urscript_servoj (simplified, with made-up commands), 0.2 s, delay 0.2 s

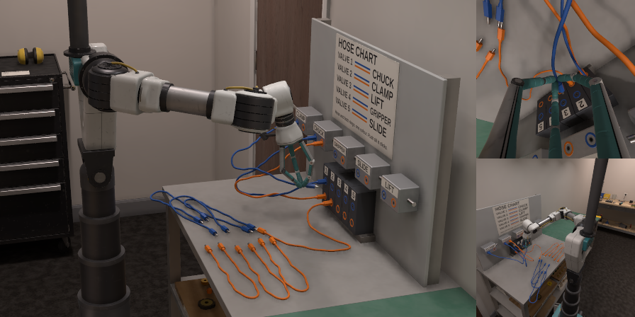R joints 86 38 -102 112 66 -78 60, 605 -118 126, 26 -5 -96, 92 33 23, 2, tips 0 -6 199, 10 6 197, -6 2 198. Torso joints 456. Base. Camera -233 -2191 1025, 28 90 -34, 96 -29 1
servoj([1.5087, 0.6625, -1.7756, 1.9543, 1.1479, -1.3570, 1.0427])
rq_move(251)
set_thumb([0.000, -0.006, 0.199])
set_index([0.010, 0.006, 0.197])
set_middle([-0.006, 0.002, 0.198])
set_torso([0.456])
set_base([0.000, 0.000, 0.0000])

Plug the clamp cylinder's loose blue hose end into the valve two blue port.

servoj([1.4849, 0.6560, -1.7830, 1.8524, 1.1445, -1.2500, 0.7929])
rq_move(255)
set_thumb([0.000, -0.001, 0.197])
set_index([-0.004, -0.003, 0.191])
set_middle([0.000, 0.001, 0.196])
